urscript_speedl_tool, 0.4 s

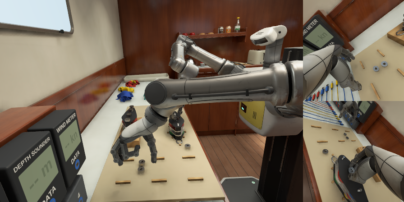R 97 348 776, 0 100 0, -83 0 -56, 16, tips 15 31 135, 26 65 136, 7 62 135, -12 47 60. L -65 334 448, 0 100 0, 100 0 0, 84, tips 10 -1 134, 25 -101 136, 7 -102 135, -11 -44 71. Base. Camera 1269, -2 32 95, 100 6 0

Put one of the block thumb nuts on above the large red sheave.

speedl(in_tool([0.003, -0.003, 0.001, 0.01, 0.00, 1.61]), a=5) # right
rq_move(252) # right
set_thumb([0.000, 0.002, -0.002]) # right
set_index([-0.001, -0.002, -0.002]) # right
set_middle([0.000, 0.000, 0.000]) # right
set_ring([0.000, 0.000, 0.000]) # right
speedl(in_tool([0.000, 0.001, 0.000, 0.00, 0.00, 0.00]), a=5) # left
rq_move(48) # left
set_thumb([0.000, 0.000, 0.000]) # left
set_index([0.000, 0.000, 0.000]) # left
set_middle([0.000, 0.000, 0.000]) # left
set_ring([0.000, 0.000, 0.000]) # left
set_base([0.000, 0.000, 0.000])
